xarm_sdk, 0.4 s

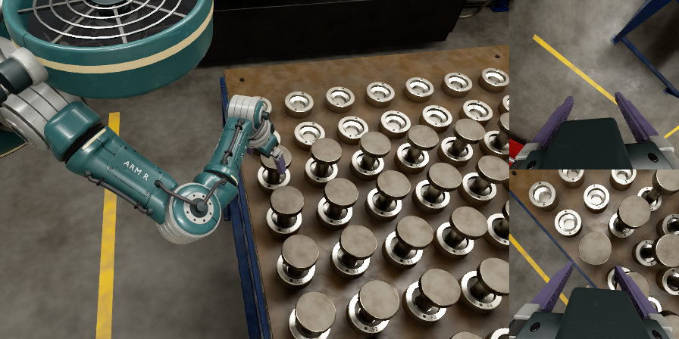R 355 -346 142, 34 -1 -94, -3 -100 0, 80. L 397 295 110, 0 0 -100, 0 -100 0, 80. Camera -147 -652 895, 49 33 -80, 58 -81 3
right.set_servo_cartesian([355.1, -345.7, 142.3, -179.8, -19.9, -2.0])
right.set_gripper_position(850)
left.set_servo_cartesian([397.0, 295.2, 110.4, -180.0, 0.0, 0.0])
left.set_gripper_position(850)

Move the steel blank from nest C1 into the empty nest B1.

right.set_servo_cartesian([355.0, -345.7, 141.9, -179.8, -19.8, -1.9])
left.set_servo_cartesian([397.0, 295.2, 107.4, -180.0, 0.0, 0.0])
